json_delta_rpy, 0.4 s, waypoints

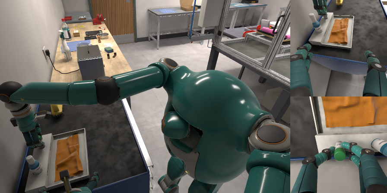R 602 -297 69, 0 2 -100, 20 98 2, 12, tips 0 -15 144, 12 14 146, -12 15 146. L 530 -23 105, 1 -80 -61, -99 7 -11, 126, tips 0 75 145, 12 -74 146, -12 -74 147. Base. Camera 472 309 619, -42 -69 -60, -85 53 -1

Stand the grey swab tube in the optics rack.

{"right": {"position": {"x": 0.0, "y": 0.3, "z": 0.0}, "grip": 0.14, "thumb": {"thumb_x": 0.0, "thumb_y": -3.8, "thumb_z": 0.2}, "index": {"index_x": 0.0, "index_y": 3.6, "index_z": 0.2}, "middle": {"middle_x": 0.0, "middle_y": 3.6, "middle_z": 0.1}}, "left": {"position": {"x": 0.2, "y": -0.2, "z": -0.4}, "thumb": {"thumb_x": 0.0, "thumb_y": -0.4, "thumb_z": -0.2}, "index": {"index_x": 0.0, "index_y": 0.6, "index_z": 0.1}, "middle": {"middle_x": 0.0, "middle_y": 0.4, "middle_z": -0.8}}, "base": {"forward": -0.1, "left": -0.2, "turn_left": 0.0}}
